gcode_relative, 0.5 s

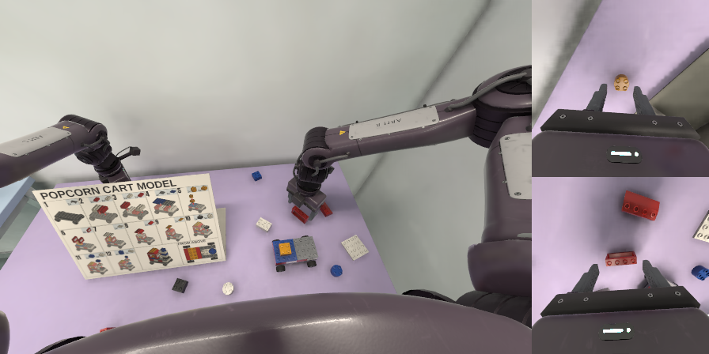R 429 -164 69, 0 -1 -100, -79 -61 1, 80. L 581 437 52, 0 0 -100, -83 -56 1, 48. Base. Camera 131 -7 661, 60 -7 -80, -12 -99 0

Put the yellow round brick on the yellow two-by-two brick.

T1 G91 G1 X-0.3 Y-1.2 Z-0.5
T2 G91 G1 X-0.1 Y0.1 Z-2.6
